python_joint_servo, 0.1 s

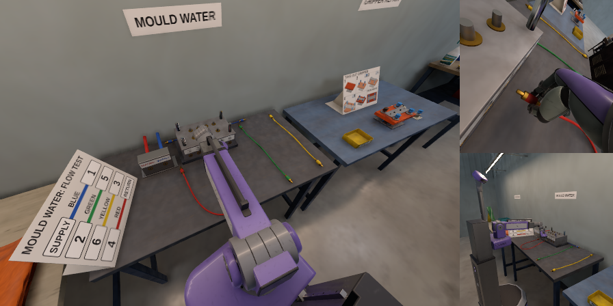R joints 14 84 56 -29 -82 95, 575 -219 64, 10 12 -99, -25 -96 -14, 11, tips 15 35 122, 23 62 123, 7 59 123, -7 29 65, -17 30 61. Torso joints 710. Base. Camera 19 123 808, 53 -40 -75, -60 -80 0
arm.servo_j([0.250, 1.472, 0.056, -0.509, -1.429, 1.661])
arm.gripper.move(0.011)
arm.move_thumb(0.015, 0.035, 0.122)
arm.move_index(0.023, 0.062, 0.123)
arm.move_middle(0.007, 0.059, 0.123)
arm.move_ring(-0.007, 0.029, 0.065)
arm.move_little(-0.017, 0.030, 0.061)
torso.move(0.710)
base.move(0.000, 0.000, 0.000)

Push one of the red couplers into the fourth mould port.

arm.servo_j([0.251, 1.473, 0.077, -0.511, -1.455, 1.660])
arm.gripper.move(0.000)
arm.move_thumb(0.018, 0.059, 0.111)
arm.move_index(0.021, 0.048, 0.119)
arm.move_middle(0.006, 0.048, 0.118)
arm.move_ring(-0.008, 0.029, 0.063)
arm.move_little(-0.016, 0.031, 0.063)
